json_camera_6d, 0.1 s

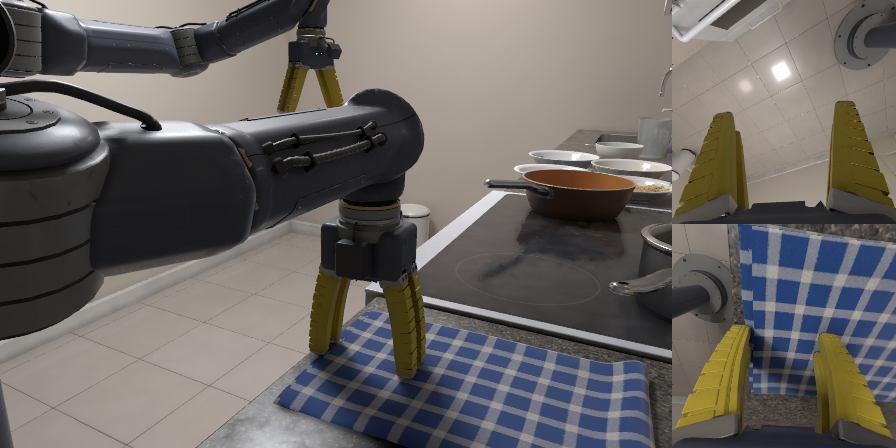R 34 146 593, 0 96 28, 89 13 -44, 82. L -55 -250 1195, 0 96 28, -77 18 -61, 110. Camera 1226, 1 -96 -28
{"right": {"position": [0.034, 0.146, 0.593], "rotation": [0.456, -0.251, 0.854, 0.890, 0.131, -0.437], "gripper": 0.082}, "left": {"position": [-0.055, -0.250, 1.195], "rotation": [0.632, 0.221, -0.743, -0.775, 0.177, -0.607], "gripper": 0.110}}

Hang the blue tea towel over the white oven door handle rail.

{"right": {"position": [0.033, 0.151, 0.595], "rotation": [0.456, -0.251, 0.854, 0.890, 0.131, -0.437], "gripper": 0.080}, "left": {"position": [-0.054, -0.249, 1.195], "rotation": [0.632, 0.221, -0.743, -0.775, 0.176, -0.607], "gripper": 0.110}}
